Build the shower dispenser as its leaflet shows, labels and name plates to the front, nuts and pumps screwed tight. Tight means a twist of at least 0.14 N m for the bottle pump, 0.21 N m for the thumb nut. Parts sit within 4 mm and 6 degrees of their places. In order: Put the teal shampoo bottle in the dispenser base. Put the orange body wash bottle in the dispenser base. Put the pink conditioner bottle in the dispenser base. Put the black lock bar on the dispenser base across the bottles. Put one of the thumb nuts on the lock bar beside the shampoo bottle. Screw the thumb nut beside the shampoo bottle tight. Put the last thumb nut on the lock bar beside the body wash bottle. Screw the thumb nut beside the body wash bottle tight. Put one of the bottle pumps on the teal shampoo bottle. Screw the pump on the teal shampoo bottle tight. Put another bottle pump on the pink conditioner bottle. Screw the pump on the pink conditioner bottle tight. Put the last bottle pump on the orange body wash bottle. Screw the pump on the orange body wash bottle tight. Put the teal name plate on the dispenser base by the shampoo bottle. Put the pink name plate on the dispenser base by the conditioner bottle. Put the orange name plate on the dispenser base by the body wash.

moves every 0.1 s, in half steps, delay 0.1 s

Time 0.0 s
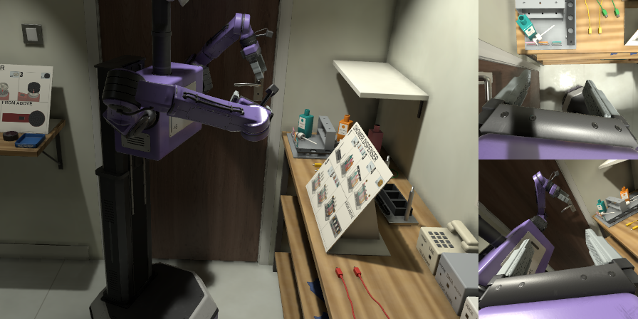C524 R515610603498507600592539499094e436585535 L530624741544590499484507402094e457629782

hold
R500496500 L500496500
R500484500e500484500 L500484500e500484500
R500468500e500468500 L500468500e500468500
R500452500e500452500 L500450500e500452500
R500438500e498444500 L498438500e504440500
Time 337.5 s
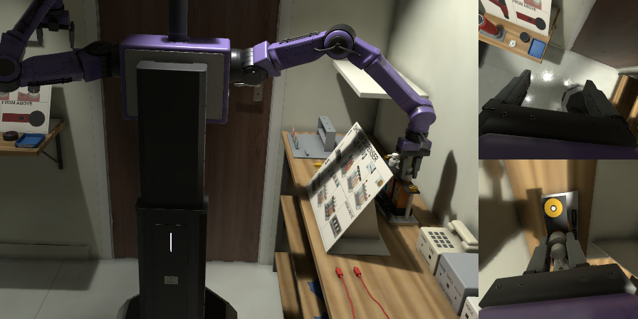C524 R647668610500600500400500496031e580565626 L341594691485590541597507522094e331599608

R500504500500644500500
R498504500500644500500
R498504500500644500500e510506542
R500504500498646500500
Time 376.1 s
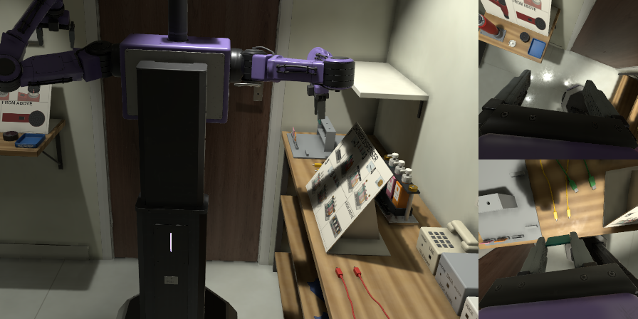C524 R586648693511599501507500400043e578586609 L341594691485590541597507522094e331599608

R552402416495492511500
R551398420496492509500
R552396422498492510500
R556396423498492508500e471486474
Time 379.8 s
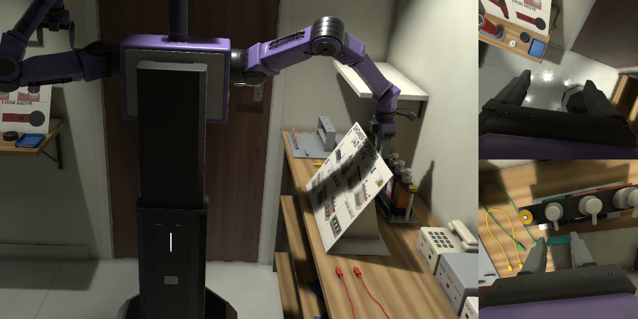C524 R633663641511599501508501400043e568558609 L341594691485590541597507522094e331599608

Re507462562
hold
hold
hold
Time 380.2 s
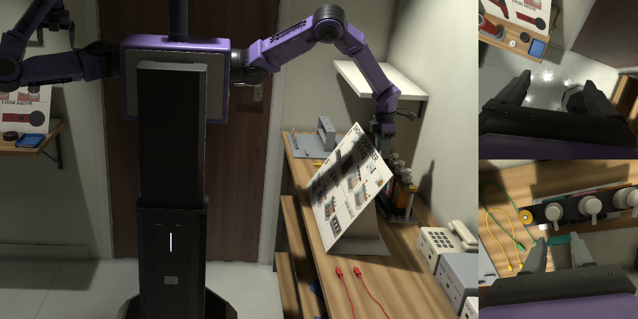C524 R633663641511599501508500400043e569551619 L341594691485590541597507522094e331599608

hold
hold
hold
R496520499
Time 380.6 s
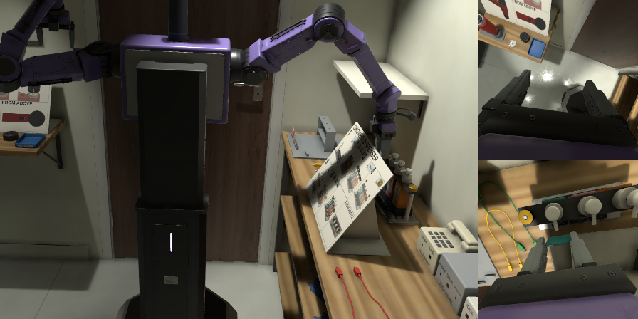C524 R633663640511599502508501400043e569551620 L341594691485590541597507522094e331599608

R492542498
R490562498501500502500
R494572501
R496576501e534540514
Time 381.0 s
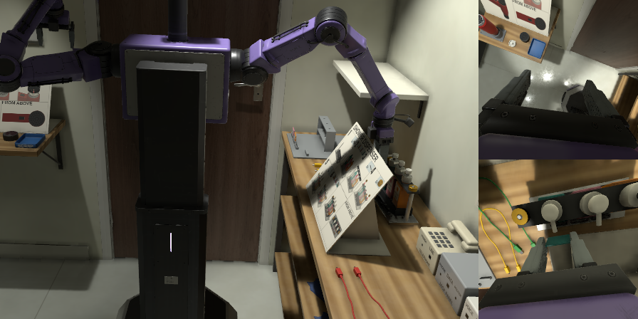C524 R632670640510599502508501400043e571553620 L341594691485590541597507522094e331599608

R498578501e534540521
R500574500
R502568500
R502554500
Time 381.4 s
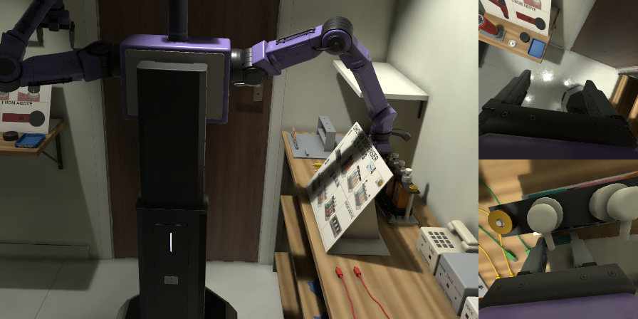C524 R632682640510600502507501400043e577560623 L341594691485590541597507522094e331599608

R504540499
R504530499
R506524501
R502518500
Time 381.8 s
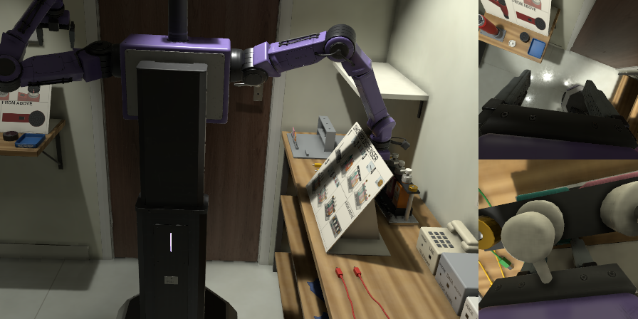C524 R633689640510599502507501400043e580566624 L341594691485590541597507522094e331599608

hold
hold
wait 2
R500502502
R501504502500500498500
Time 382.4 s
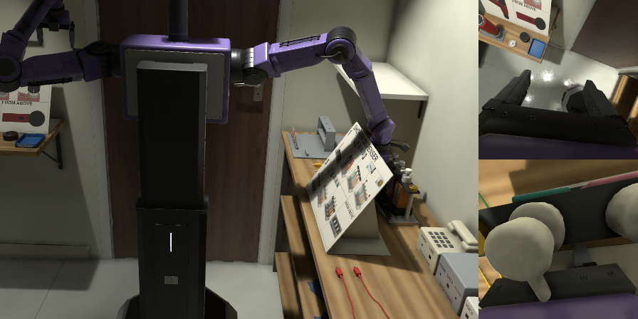C524 R633691640510599502507501400043e581568625 L341594691485590541597507522094e331599608

R502508500
R502510500
R500516500
R500518500
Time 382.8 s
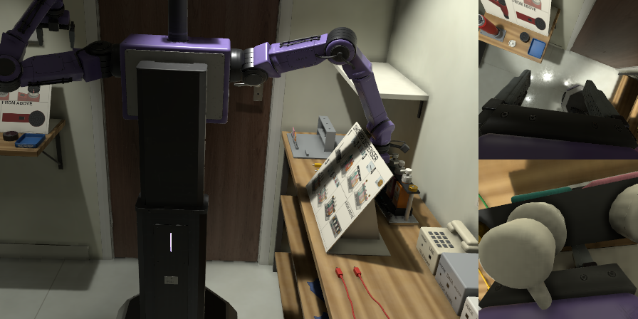C524 R633692641511599502507501400043e581568625 L341594691485590541597507522094e331599608

R500520500
R502520500
hold
R500506500
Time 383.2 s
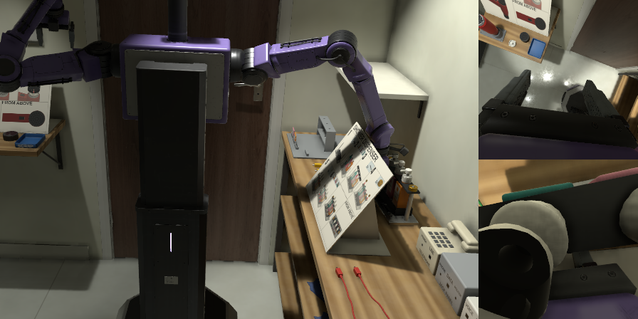C524 R633695640511599502508501400043e582571626 L341594691485590541597506522094e331599608

hold
hold
hold
R500504500500500502515
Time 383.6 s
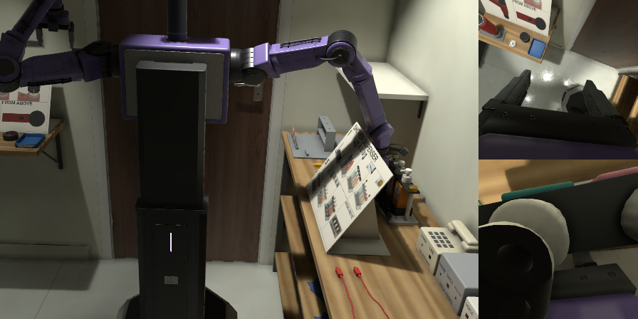C524 R633695641511599502508501400043e583571626 L341594691485590541597506522094e331599608

R500500500500500502509
R500486500
R500468500
R494448499
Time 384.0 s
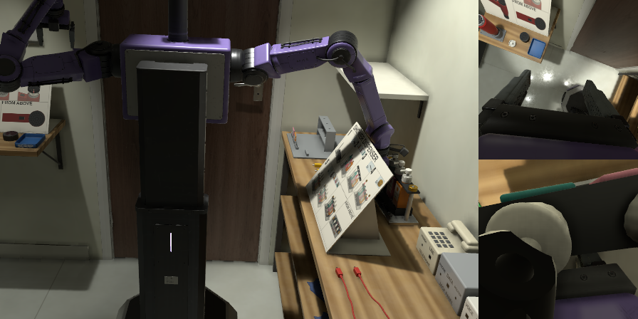C524 R633695641510599502507501400058e583570626 L342593691485590541597507522094e331599608

R490432500
R492414500502500500504
R494398499e457432483
R497384503500500502500e452428486
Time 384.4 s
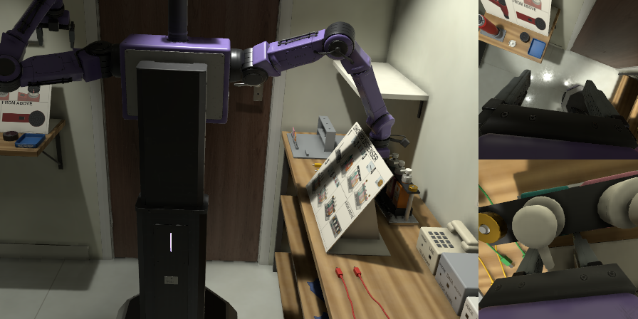C524 R632685640511599502507501400052e579563623 L341594691485590541597507522094e331599608

R496374509496498507500
R488368524490496516500
R479366534487492530505
R466366537485486537500
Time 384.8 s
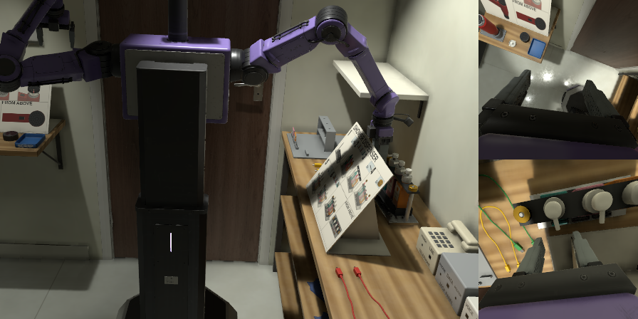C524 R631665642508600500508500400052e571551622 L341594691485590541597507522094e331599608

R455368532487478544497e477466517
R445378523491474543500e475468510
R436390517498474541500e476480490
R433408514502476533500e482524430
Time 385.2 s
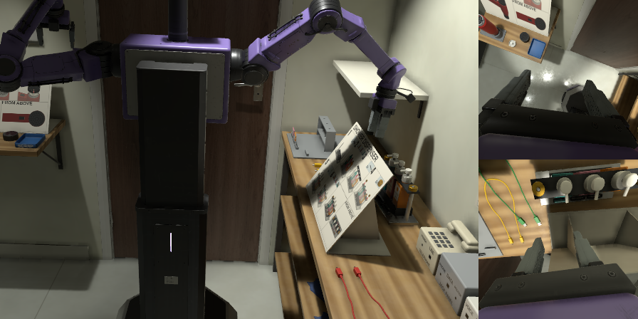C524 R625644647487599492519495402054e566545624 L342594691485590541597507522094e331599608

R441434512503482523500e492578381
R452456511503486513500e501610370
R462470511502490507500e504614394
R464474514503490505500e505604423
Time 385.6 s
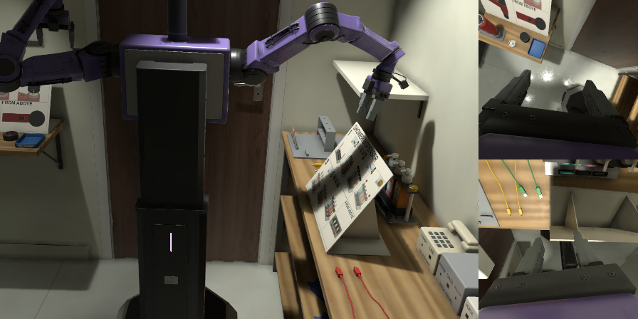C524 R614631650474596491530499405054e563552609 L341594691485590541597507522094e331599608

R460476521503492503500e504596441
R444488544506496493500e503612445
R427504569509502482500e505630454
R424524590510508469500e508626469
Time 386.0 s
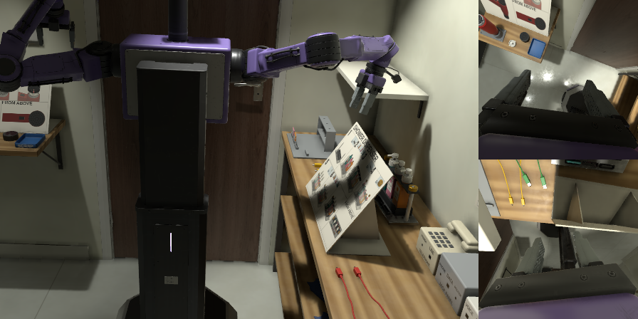C524 R608627653473596492535502406054e564569597 L341594691485590541597507522094e331599608

R427538604509512463500e515600491
R437550614509514463500e524564510
R441554621510514467500e538540530
R449558623509514473500
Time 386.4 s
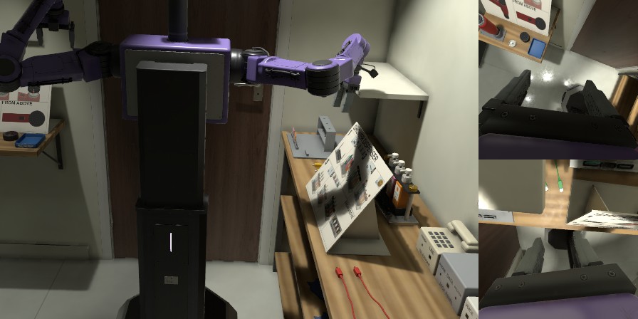C524 R596633668491600497530500404054e566586594 L341593691485590541597507522094e331599608

R453558624508512477500
R459558626506510483500
R463558627505508487500
R468560628504506493500
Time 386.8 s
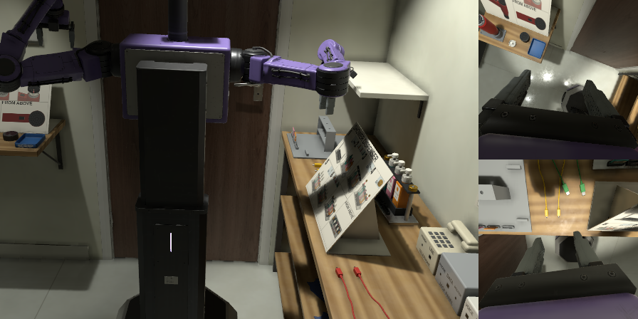C524 R588642688506600501522500403054e575589604 L341594691485590541597507522094e331599608

R472560629503506495500
R474562630
R477564628500506498500
R479564629500506500500
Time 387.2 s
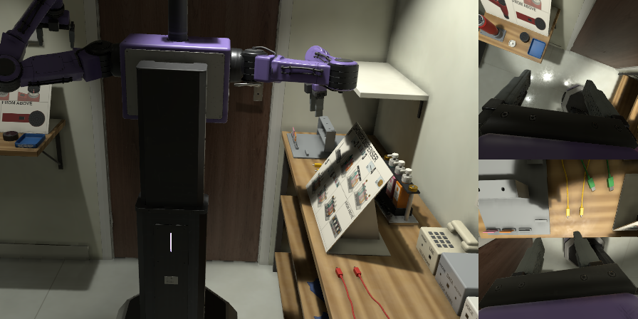C524 R583652709510600502519500402054e586590625 L341594691485590541597507522094e331599608

R481566627498506500500
R483566628498506500500
R483566628496506499500
R481564627
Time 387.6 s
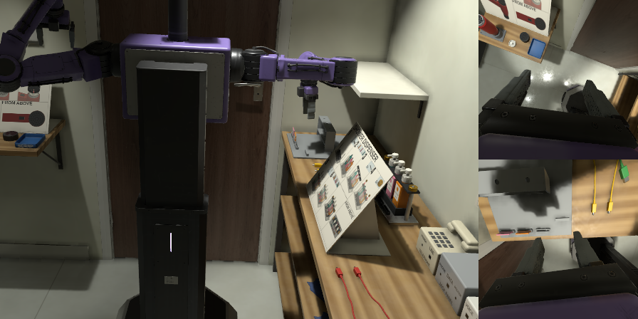C524 R580662730510600500515499401054e590593649 L341594691485590541597507522094e331599608

R479564627496504499500
R477562626498504500500e456534635
R475562628498506500500
R477562620502508499500
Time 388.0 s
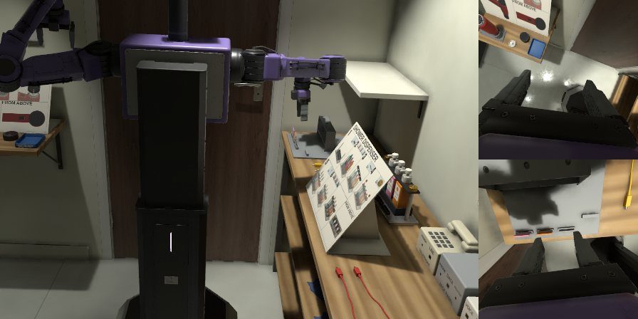C524 R576672751510599497513496401054e585597672 L341594691485590541597507522094e331599608

R479560612504512499500
R486554589507514498500
R492544568509514498500
R496530540507510498500
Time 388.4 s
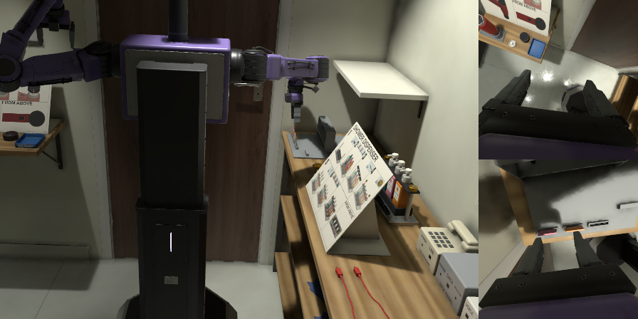C524 R573681768510599497508496400054e574603691 L341594691485590541597507522094e331599608

hold
hold
hold
hold
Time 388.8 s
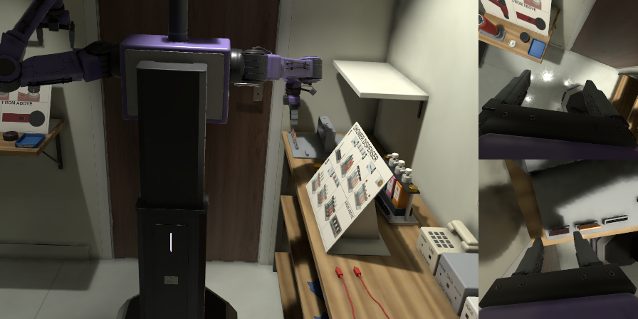C524 R572686775511599500503499400054e571605695 L341594691485590541597507522094e331599608

hold
R500518498502500500503
R500534498
R503544497502500500495
R502542499e491524504
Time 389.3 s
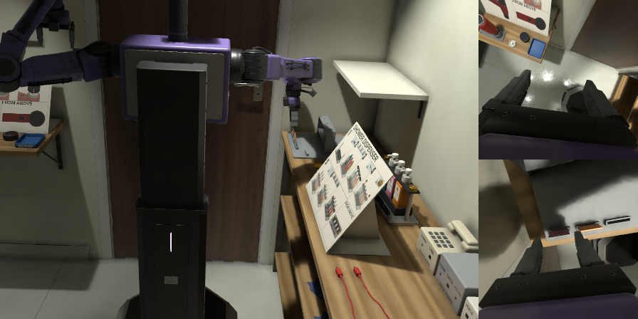C524 R572688775511599500502500400057e570605695 L341594691485590541597507522094e331599608

R502536499
R502526500
R502520500
R502518499500500500500
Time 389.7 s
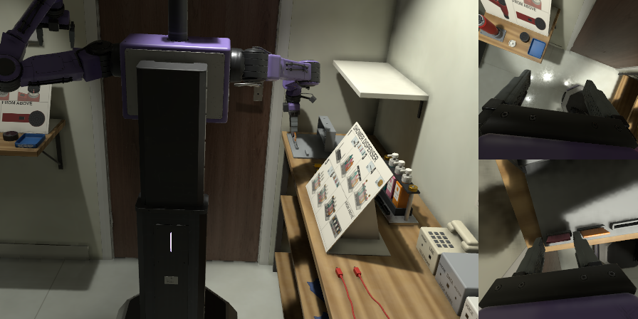C524 R572694774511599501503501400052e569609696 L341594691485590541597507522094e331599608

hold
hold
R500502500
R500500500500500500460
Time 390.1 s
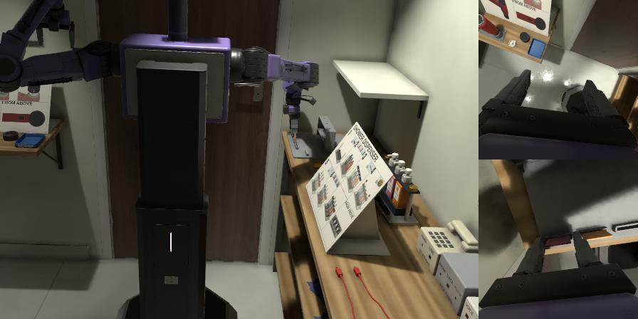C524 R572696774511599501502501400052e568610696 L341594691485590541597507522094e331599608

R500500500500500500460
R500500500500500500460
R500500500500500500490
R500498500500500500490
R500492500500500500490
R500482500
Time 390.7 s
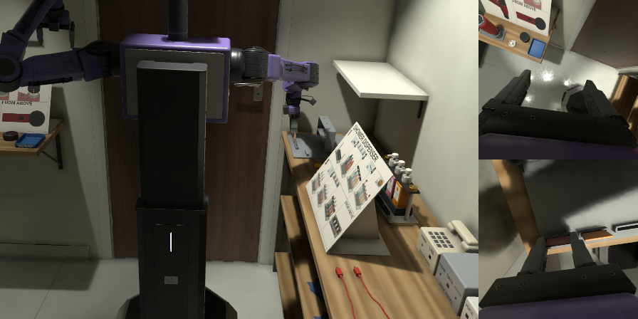C524 R572696774511599501502501400043e568610696 L341594691485590541597507522094e331599608

R500472500
R500466500
R500474500
hold
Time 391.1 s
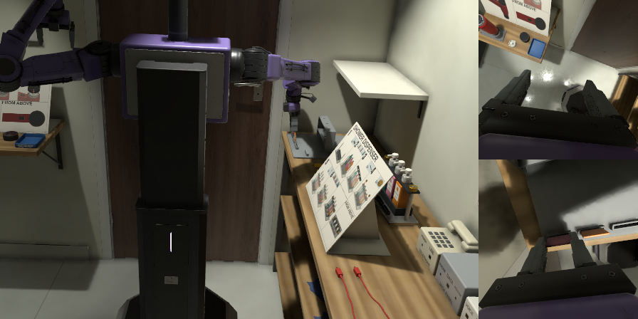C524 R572693774511599501503501400043e569608696 L341594691485590541597507522094e331599608

hold
hold
hold
hold
hold
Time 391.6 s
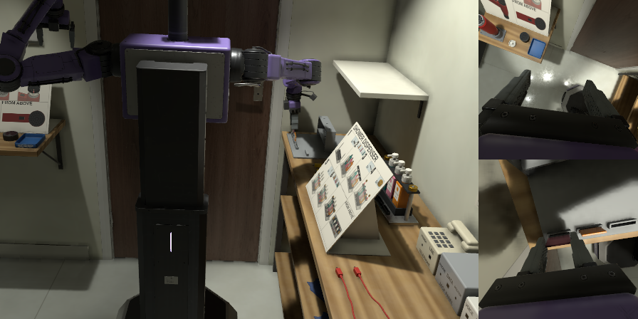C524 R572691774511599501502501400043e570607695 L341594691485590541597507522094e331599608

R500484500
R499466496
R501446478
R501436453
R501436428e557470428
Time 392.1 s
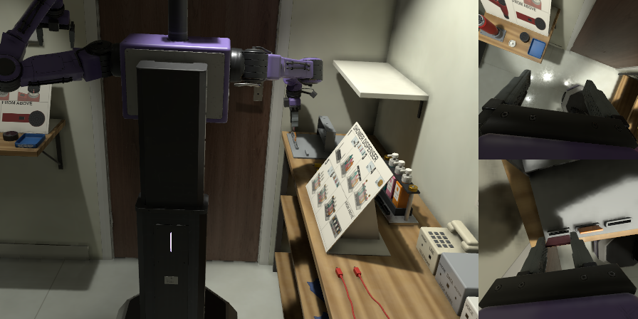C524 R572687774511599501503501400043e572605694 L341594691485590541597507522094e331599608

R503442414
R503456420
R501466436
R499482461
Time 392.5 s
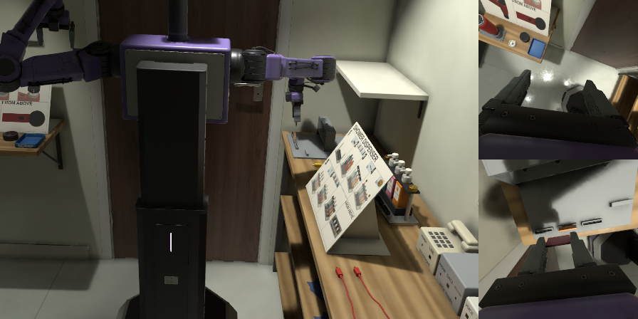C524 R573677762511599502503502400043e581600681 L341594691485590541597507522094e331599608

hold
hold
hold
hold
